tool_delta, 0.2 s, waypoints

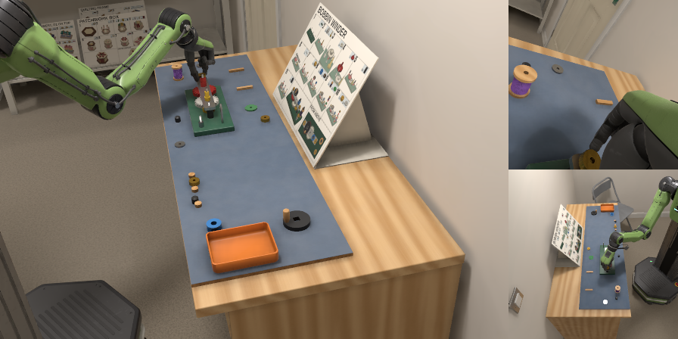R -206 702 1586, 2 100 -1, 45 0 89, 15, tips 16 27 124, 15 70 125, 6 45 72, -10 42 63. Base. Camera 780, -4 55 83, 100 6 0

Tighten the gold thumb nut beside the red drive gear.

R500500500500500500498t487503500i513497500m500500500r500500500 B500500500
